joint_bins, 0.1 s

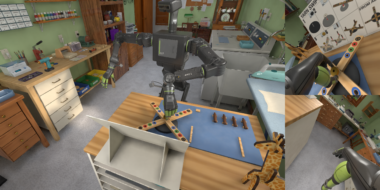R joints 63 91 -92 117 -134 34 -130, 396 -415 862, 0 0 -100, 100 0 0, 96, tips 15 -12 123, 21 106 124, 4 106 125, -13 107 122, -28 104 102. L joints 82 39 -94 91 46 -79 91, 584 228 916, 0 0 -100, -85 -53 0, 15, tips 16 -26 124, 15 -68 125, 7 -44 70, -10 -40 62, -22 -41 56. Torso joints 441. Base. Camera 1193 465 1503, -69 -46 -56, -54 84 -3

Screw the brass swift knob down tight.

128 128 128 128 128 128 128 255 128 128 128 128 128 128 128 128 128 128 128 128 128 128 128 128 128 128 128 128 128 128 1 126 127 128 129 128 127 128 128 128 128 128 128 128 128 128 128 128 128 128
